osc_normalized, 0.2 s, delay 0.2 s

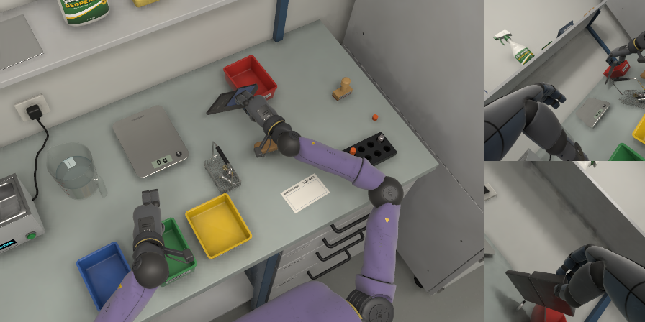R 829 -231 140, 77 -2 -64, 63 18 75, 10, tips 17 28 105, 26 54 106, 7 54 106. L 582 151 254, 43 -13 -89, -85 26 -45, 83, tips 16 11 104, 26 -92 107, 7 -92 107. Camera 78 245 1393, 41 -26 -87, -48 -87 4

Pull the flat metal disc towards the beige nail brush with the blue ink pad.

[-0.098, 0.000, -0.001, 0.000, 0.000, 0.000, 1.00, 0.000, 0.000, 0.000, 0.000, 0.000, 0.000, 0.000, 0.000, 0.000, 0.000, 0.000, 0.000, 0.000, 0.000, 0.000, -1.00, 0.000, 0.000, 0.000, 0.000, 0.000, 0.000, 0.000, 0.000, 0.000]
